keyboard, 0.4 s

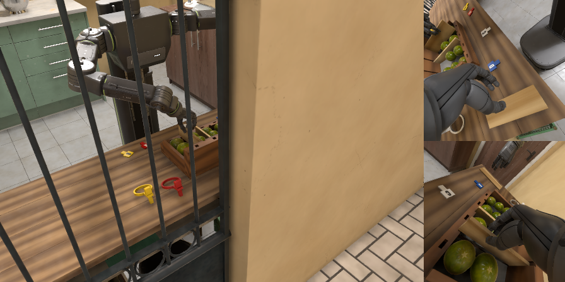R -117 729 1120, 1 100 0, 81 -1 58, 3, tips 13 30 104, 21 45 106, 5 46 105, -8 33 53, -18 33 48. L 105 748 1435, 26 94 21, 69 -33 64, 31, tips 13 -18 104, 20 -61 106, 5 -61 105, -8 -34 55, -18 -33 48. Base. Camera 841, -2 57 82, 100 3 0

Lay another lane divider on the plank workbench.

R> a30 r74 s4 k2 j3 x3 ring 0 0 -3 little -1 0 -2 L> d29 r49 s38 k5 q9 j5 little 0 0 1
